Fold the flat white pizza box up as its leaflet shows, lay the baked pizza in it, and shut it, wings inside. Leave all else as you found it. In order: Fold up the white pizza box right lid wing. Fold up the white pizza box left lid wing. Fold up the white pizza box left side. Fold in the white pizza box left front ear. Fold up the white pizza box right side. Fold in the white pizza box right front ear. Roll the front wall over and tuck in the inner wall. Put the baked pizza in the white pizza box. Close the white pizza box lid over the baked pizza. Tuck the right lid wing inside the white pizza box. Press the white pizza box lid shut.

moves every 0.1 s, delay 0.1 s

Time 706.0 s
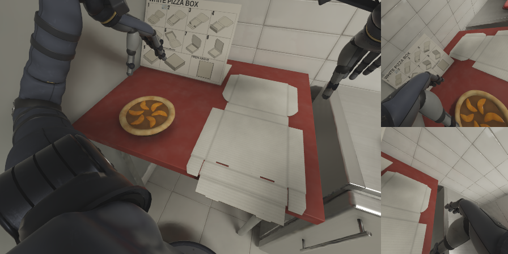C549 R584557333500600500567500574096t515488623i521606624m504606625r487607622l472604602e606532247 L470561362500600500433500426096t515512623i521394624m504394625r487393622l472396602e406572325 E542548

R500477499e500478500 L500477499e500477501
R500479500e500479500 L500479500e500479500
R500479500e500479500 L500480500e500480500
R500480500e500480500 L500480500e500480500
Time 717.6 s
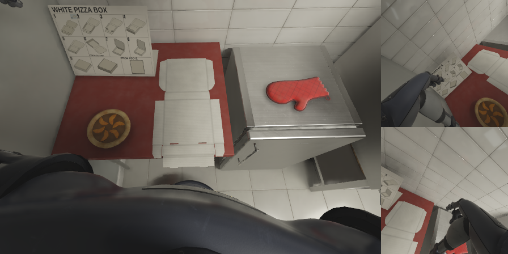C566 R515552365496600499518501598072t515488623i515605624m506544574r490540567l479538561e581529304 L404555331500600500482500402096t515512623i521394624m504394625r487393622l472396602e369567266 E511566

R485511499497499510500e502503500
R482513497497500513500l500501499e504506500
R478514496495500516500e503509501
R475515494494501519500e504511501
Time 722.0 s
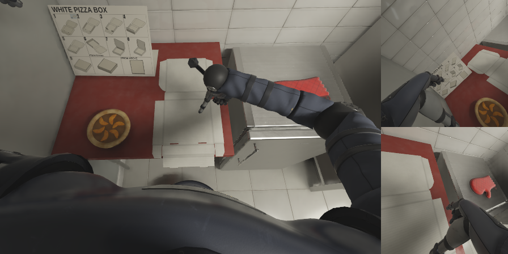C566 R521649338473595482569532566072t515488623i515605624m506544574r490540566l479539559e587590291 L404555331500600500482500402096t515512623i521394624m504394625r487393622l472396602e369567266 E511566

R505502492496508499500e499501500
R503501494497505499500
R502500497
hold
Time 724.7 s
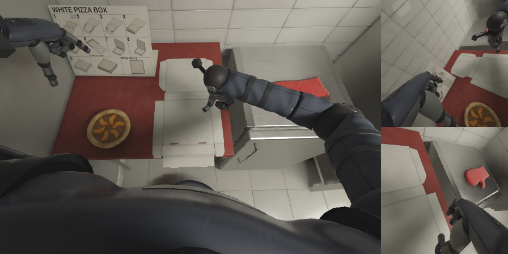C566 R523650335472594480575534556030t516515611i516576608m506544574r490540566l479539559e587590290 L429585325496600505449503414071t515512623i515395624m506457575r490460566l478461560e376588257 E511566

Rt500506495i500496499m500500499r500500499l500500499 L529534493502512502500
Rt500499495i499505501m500500501r500500501l500500501 L523527495502510501500
L511514498501506500500
Rr500500501
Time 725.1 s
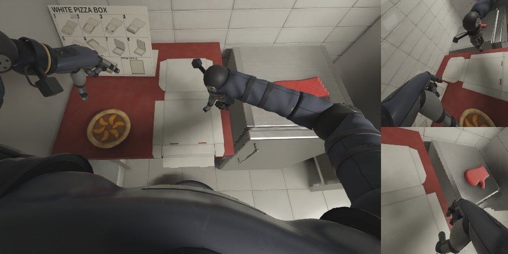C566 R523650335472594480575534556024t516520608i517573607m506544573r490540565l479539559e587590290 L439597323495600508437503422071t515512623i515395624m506457575r490460566l478461560e378591254 E511566

L500500500
hold
hold
hold
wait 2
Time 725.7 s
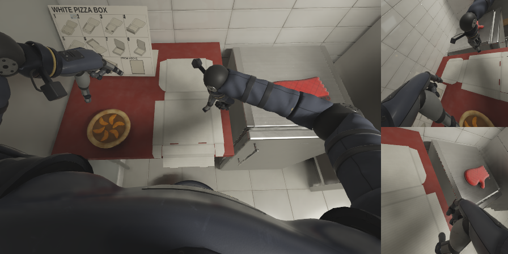C566 R523650335472594480575534556028t516517607i516577607m506544574r490540566l478539559e587590290 L440597323496600509436504424071t515512623i515395624m506457575r490460566l478461560e378592254 E511566

hold
hold
L500500500
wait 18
L513518502501505501500
L525536503501510501500
L530544504502512501500
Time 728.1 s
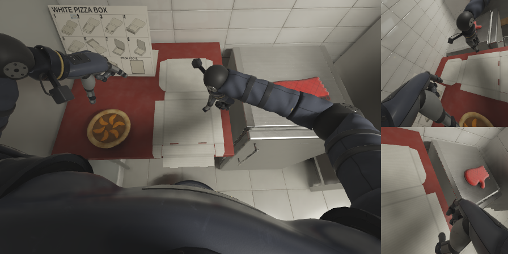C566 R523650335472594480575534556028t516517607i516577607m506544574r490540566l478539559e587590290 L445605324495599509430504428071t515512623i515395624m506457575r490460566l478461560e379593254 E511566

L530543504502512501500
L530543504502513501500
L530543503503513501500
L530542500503512501500
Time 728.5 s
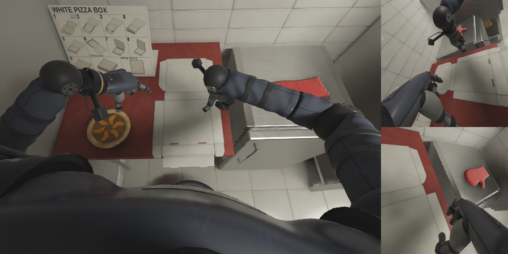C566 R523650335472594480575534556028t516517607i516577607m506544574r490540566l478539559e587590290 L456621326495599512420503440071t515512623i515395624m506457575r490460566l478461560e382597255 E511566

L530539497503512501500e520521501
L531536492502513501500e520520500
L532533488502513501500
R500500500 L532531486503513501500
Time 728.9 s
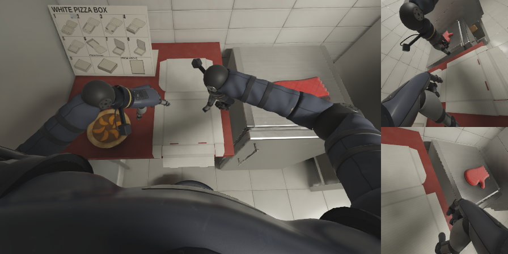C566 R523650335472594480575534556028t516517607i516577607m506544574r490540566l478539559e587590290 L469637324496599516410503456071t515512623i515395624m506457575r490460566l478461560e390606256 E511566

L531530485503513501500
L530530485502513502500
L530531485502512502500
L531531485502512501500
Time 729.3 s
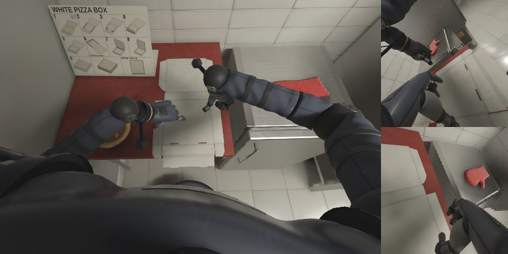C566 R523650335472594480575534556028t516517607i516577607m506544574r490540566l478539559e587590290 L484652317497598521403502476071t515512623i515395624m506457575r490460566l478461560e399614256 E511566

L531530485502513501500
L531530485502513501500
L528528487501511501500
L518517492501507500500
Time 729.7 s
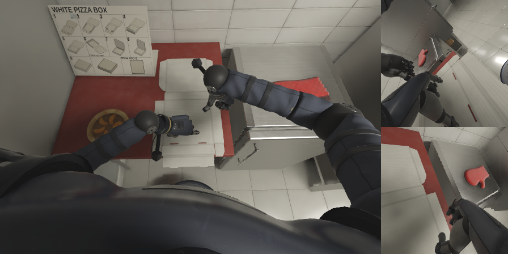C566 R523650335472594480575534556028t516517607i516577607m506544574r490540566l478539559e587590290 L497665311499597523400500494071t515512623i515395624m506457575r490460566l478461560e407619258 E511566

hold
hold
hold
hold
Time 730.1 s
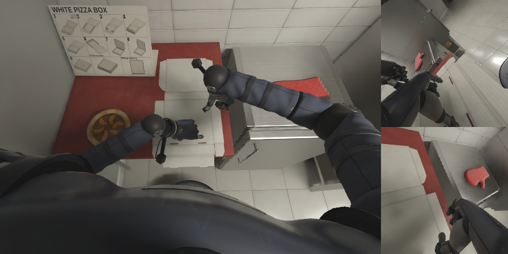C566 R523650335472594480575534556028t516517607i516577607m506544574r490540566l478539559e587590290 L499667310500597524400500497071t515512623i515395624m506457575r490460566l478461560e408619258 E511566

L500500500
hold
hold
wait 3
L501511498
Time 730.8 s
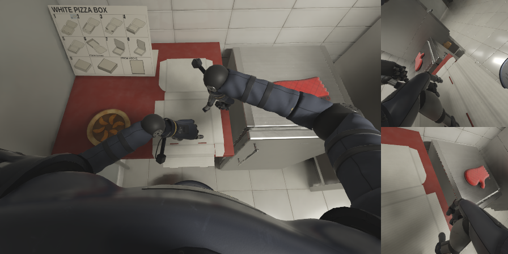C566 R523650335472594480575534556028t516517607i516577607m506544574r490540566l478539559e587590290 L499667310500597524400501497071t515512623i515395624m506457575r490460566l478461560e408619258 E511566

L501522496e505504492
L501524496
L501519497
L500510493
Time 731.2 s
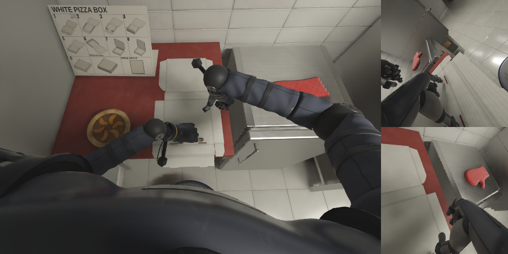C566 R523650335472594480575534556028t516517607i516577607m506544574r490540566l478539559e587590290 L499674309500597524400501497072t515513623i515395624m506457575r490460566l478461560e410620255 E511566

L499507486
L499506481499501501500
L499506476t506498501i503501501
L498505473t508497501i504502501
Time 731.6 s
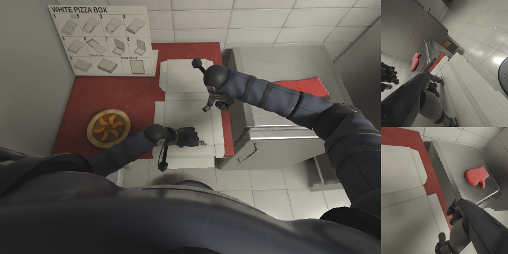C566 R523650335472594480575534556028t516517607i516577607m506544574r490540566l478539559e587590290 L499675304500597525400500497074t510514622i513393623m506457575r490460566l478461560e409620251 E511566

L499505473t509497502
L499505481t510496502i504503502
Lt509496502
Lt509495502i504504502
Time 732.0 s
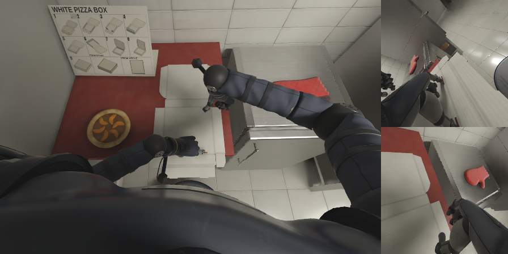C566 R523650335472594480575534556028t516517607i516577607m506544574r490540566l478539559e587590291 L500675297500597525400500497074t512514622i514392623m506457575r490460566l478461560e408620246 E511566

Lt510495502
R500500501 L498506496i503505502
R501504504500502500500 L498506491t509494502i503505502
R502507508499503501500 L498505484t510494502
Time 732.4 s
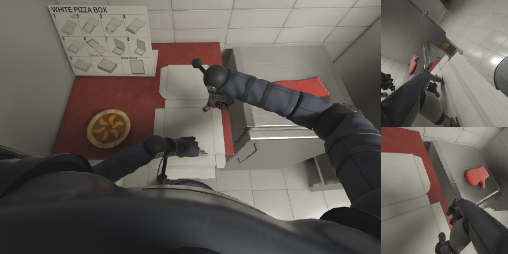C566 R523650335472594480576534556028t516517607i516577607m506544574r490540566l478539559e587591290 L500675296500597525400500498074t514514622i515393623m506457575r490460566l478461560e408619245 E511566

R502509510499503502500 L497505481i503506502
R502509510499503502500 L497505480t509493502
R502509509499504502500 L498505480
R502509510499504502500 L498506480i502507502
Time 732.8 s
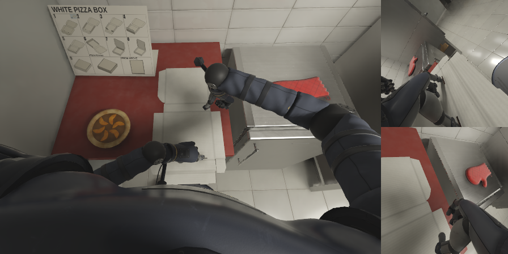C566 R524653339470593479577537552028t516517607i516577607m506544574r490540566l478539559e585591290 L499674290500597525400500497074t516514622i516393623m506457575r490460566l478461560e407619241 E511566

R502509510499504502500 L498505481t505493502i501507502
R502509510499504502500 L499504482t502496501i500506501
R502509510499503502500 L500503483t498498500i499505501e501496483
R502509510499503502500 L501504483t497499500i499505501
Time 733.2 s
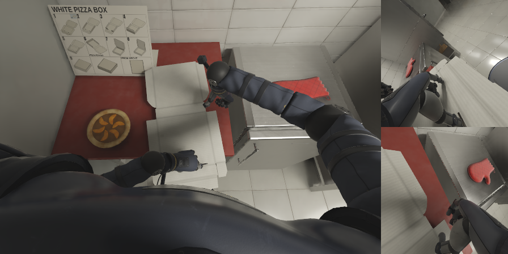C566 R525658344465591479579540546028t516517607i516577607m506544574r490540566l478539559e583593291 L499676281499597524400500497064t523508624i517400625m506457575r490460566l478461560e406617234 E511566

R501505506 L501503489t497501499i499505501
Li500505501
Lt496504499i500504501
Lt496504499i500504501
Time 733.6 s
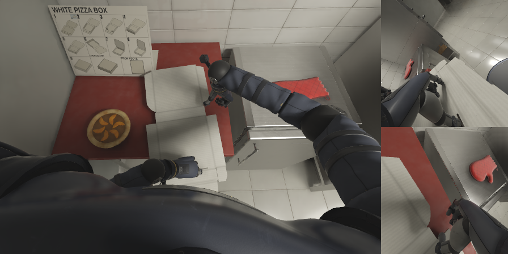C566 R525660346463591480579542544028t516517607i516577607m506544574r490540566l478539559e582593291 L499677278500597524400500497063t519508623i516404626m506457575r490460566l478461560e406617231 E511566

Lt496503500
hold
Li499502500
hold
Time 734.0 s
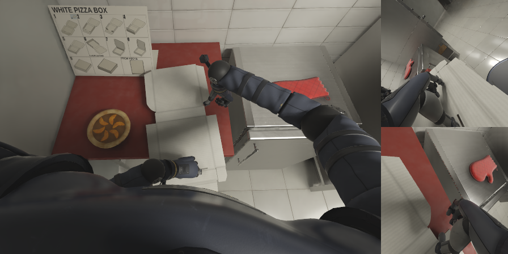C566 R525660346464591480579542544028t516517607i516577607m506544574r490540566l478539559e582593291 L499677278500597524400500497066t515512623i516406626m506457575r490460566l478461560e406617231 E511566

Li499501500
Li500502501
hold
Li500501500
hold
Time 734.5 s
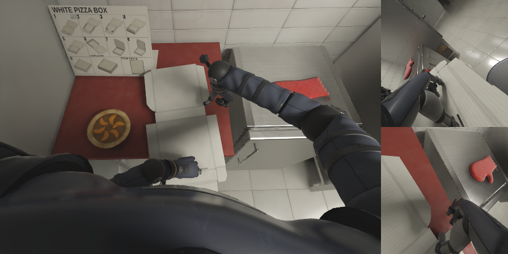C566 R525660346464591480579542544028t516517607i516577607m506544574r490540566l478539559e582593291 L499677278500597524400500498065t515512623i516406627m506457575r490460566l478461560e406617231 E511566

Li500499500
Li500499500
hold
Li500499499
Li499498499
hold
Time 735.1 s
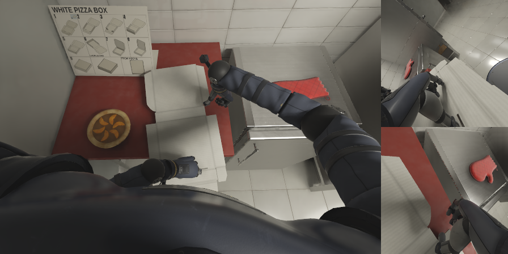C566 R525660346464591480579542544028t516517607i516577607m506544574r490540566l478539559e582593291 L499677278500597524400500497066t515512623i516405626m506457575r490460566l478461560e406617231 E511566

Li499499500
hold
hold
Li501500500
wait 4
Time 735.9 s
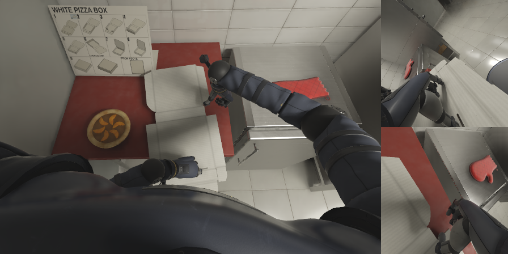C566 R525660346464591480579542544028t516517607i516577607m506544574r490540566l478539559e582593291 L499677278500597524400500497067t515512623i515404626m506457575r490460566l478461560e406617231 E511566

hold
Li500501500
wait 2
Li500502501
Li501503501
hold
Li501502500
Li500501500
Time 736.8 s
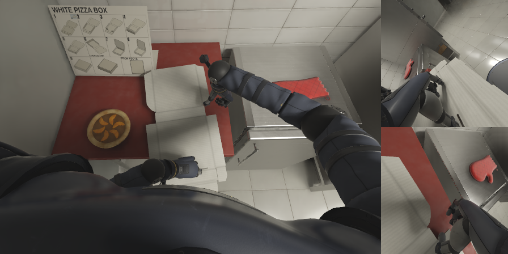C566 R525660346464591480579542544028t516517607i516577607m506544574r490540566l478539559e582593291 L499677278500597524400500497066t515512623i516405626m506457575r490460566l478461560e406617231 E511566

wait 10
Li500502501
hold
Li500501500
hold
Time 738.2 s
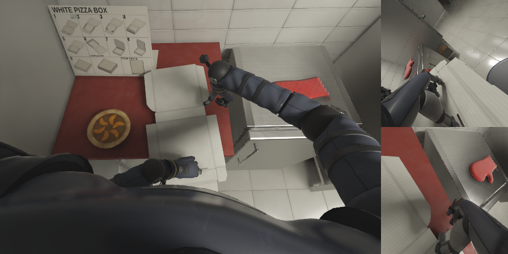C566 R525660346464591480579542544028t516517607i516577607m506544574r490540566l478539559e582593291 L499677278500597524400500497066t515512623i516405627m506457575r490460566l478461560e406617231 E511566

Li500499500
hold
hold
Li500499499
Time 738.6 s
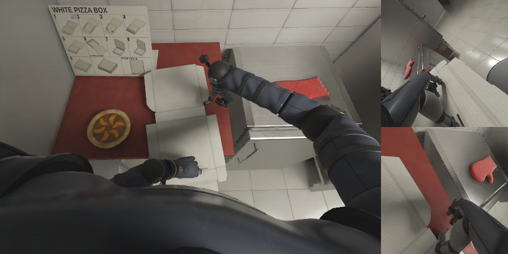C566 R525660346464591480579542544028t516517607i516577607m506544574r490540566l478539559e582593291 L499677278500597524400500497066t515512623i516404626m506457575r490460566l478461560e406617231 E511566

hold
Li499498499
hold
hold
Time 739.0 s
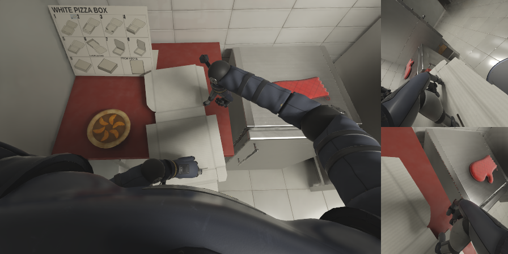C566 R525660346464591480579542544028t516517607i516577607m506544574r490540566l478539559e582593291 L499677278499597524400500497067t515512623i515403626m506457575r490460566l478461560e406617231 E511566

hold
hold
Li501501500
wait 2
Li501502501
Li500503501
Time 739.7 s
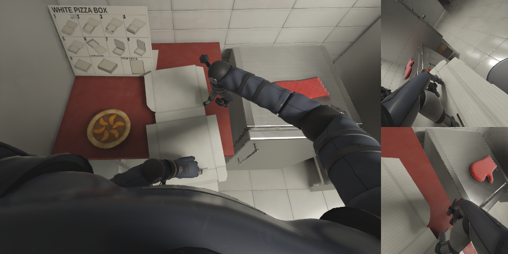C566 R525660346464591480579542544028t516517607i516577607m506544574r490540566l478539559e582593291 L499677278500597524400500497067t515512623i515402625m506457575r490460566l478461560e406617231 E511566

hold
hold
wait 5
Li501503501
hold
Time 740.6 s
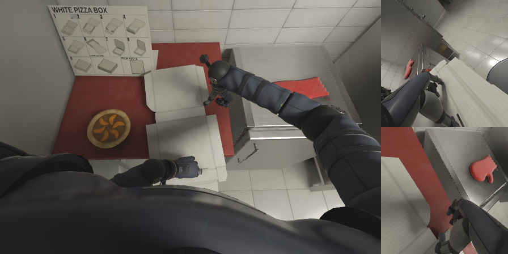C566 R525660346464591480579542544028t516517607i516577607m506544574r490540566l478539559e582593291 L499677278500597524400500497067t515512623i515404626m506457575r490460566l478461560e406617231 E511566

hold
Li500502500
Li500501500
hold
hold
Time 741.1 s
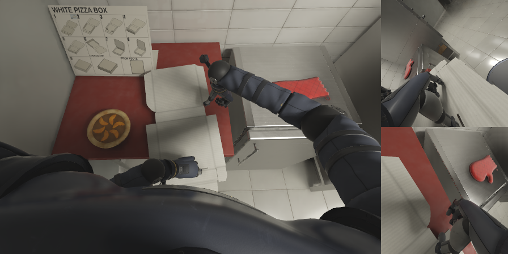C566 R525660346464591480579542544028t516517607i516577607m506544574r490540566l478539559e582593291 L499677278500597524400500497066t515512623i516404626m506457575r490460566l478461560e406617231 E511566

hold
hold
Li500501500
Li499500500
hold
hold
hold
Li501500500
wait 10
R491513502500496500500 Li499500500
R482525503500492500500
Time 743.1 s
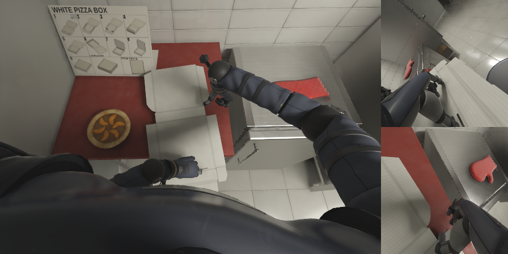C566 R525660346464591480579542544028t516517607i516577607m506544574r490540566l478539559e582593291 L499677278500597524400500497067t515512623i516403626m506457575r490460566l478461560e406617231 E511566

R477531504500491500500
R479528506500492500500e473504504
R485517510500495500500
R491506515
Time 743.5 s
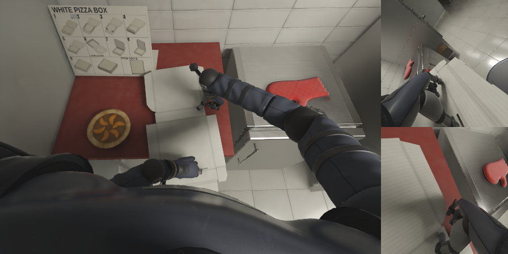C566 R516672348466591474573542554028t516517607i516577607m506544574r490540566l478539559e569596293 L499677278500597524400501498067t515512623i515403626m506457575r490460566l478461560e406617231 E511566

R494501518 Li501500500
R495500518 L499501501
R497500511 L499496501
R499500504 L499490501
